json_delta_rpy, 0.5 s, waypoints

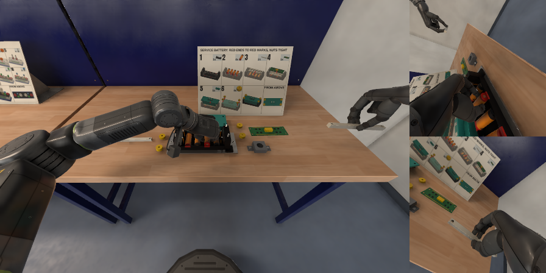R 476 -453 152, 0 0 -100, 100 0 0, 7, tips 14 34 124, 23 56 125, 6 55 125, -10 43 56, -22 42 51. L 520 -10 37, 42 1 -91, -1 100 0, 6, tips 15 -32 124, 16 -61 125, 7 -45 62, -10 -42 56, -22 -42 51. Base. Head 0 36. Camera 165 -2 413, 70 0 -71, 0 -100 0

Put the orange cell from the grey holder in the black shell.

{"right": {"position": {"x": 0.1, "y": 0.0, "z": 0.0}, "grip": 0.00, "thumb": {"thumb_x": 0.0, "thumb_y": 18.0, "thumb_z": -6.6}, "index": {"index_x": -1.0, "index_y": -6.8, "index_z": -2.4}, "middle": {"middle_x": -1.0, "middle_y": -10.7, "middle_z": -5.7}, "ring": {"ring_x": -0.1, "ring_y": 0.3, "ring_z": -0.2}, "little": {"little_x": 0.5, "little_y": -0.4, "little_z": 0.0}}, "left": {"position": {"x": 1.1, "y": 0.2, "z": -9.6}, "rotation": {"roll": -0.5, "pitch": 0.0, "yaw": 0.0}, "grip": 0.00, "thumb": {"thumb_x": 4.0, "thumb_y": -31.2, "thumb_z": -14.4}, "index": {"index_x": 6.4, "index_y": 32.1, "index_z": -16.0}, "middle": {"middle_x": -0.1, "middle_y": 0.5, "middle_z": 0.3}, "ring": {"ring_x": 0.4, "ring_y": 0.4, "ring_z": 0.6}, "little": {"little_x": 0.6, "little_y": 0.5, "little_z": 0.2}}}
